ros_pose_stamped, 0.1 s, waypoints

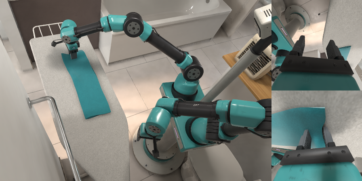R 736 -464 897, -4 19 -98, 23 -95 -19, 39. L 443 198 1055, 0 0 -100, 96 -29 0, 66. Camera 736 456 1939, -28 -48 -83, -96 22 19
right_pose: {position: {x: 0.7364, y: -0.4640, z: 0.8969}, orientation: {x: -0.988, y: -0.117, z: 0.010, w: 0.097}}
right_gripper: {position: 0.0388}
left_pose: {position: {x: 0.4434, y: 0.1983, z: 1.0550}, orientation: {x: -0.804, y: -0.595, z: 0.000, w: 0.002}}
left_gripper: {position: 0.0662}

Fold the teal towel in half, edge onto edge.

right_pose: {position: {x: 0.7359, y: -0.4624, z: 0.8944}, orientation: {x: -0.988, y: -0.117, z: 0.011, w: 0.100}}
right_gripper: {position: 0.0313}
left_pose: {position: {x: 0.4435, y: 0.1978, z: 1.0545}, orientation: {x: -0.800, y: -0.600, z: -0.003, w: 0.001}}
